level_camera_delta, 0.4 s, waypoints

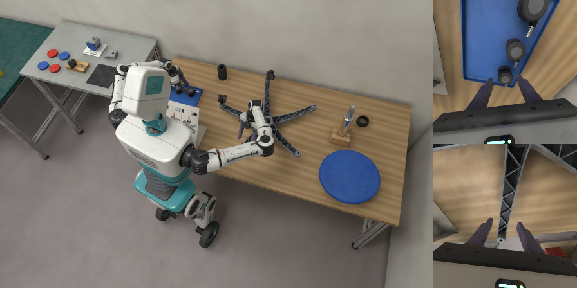R 16 1690 984, -22 94 -27, 77 0 -64, 70. L -355 1725 1427, 34 94 3, -8 0 100, 66. Base. Camera 1806, -8 87 50, 100 9 0

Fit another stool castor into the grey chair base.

R480569480500502500500 L523558502500499500500
